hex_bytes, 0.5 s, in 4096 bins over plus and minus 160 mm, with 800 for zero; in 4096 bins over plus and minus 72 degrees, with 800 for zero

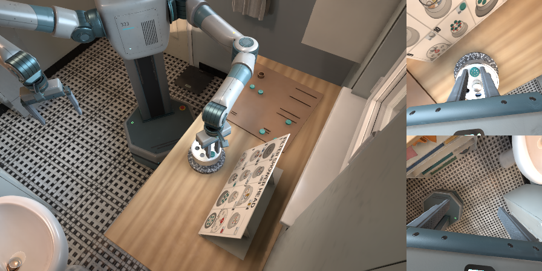R -567 838 642, 0 100 0, -94 0 -35, 128. L 28 976 552, -1 100 0, -85 0 -53, 32. Base. Camera 1088, -1 84 55, 100 1 0

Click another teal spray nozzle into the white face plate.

7FC7FF7FE8008008000005A143C6D7800800800C00800800800
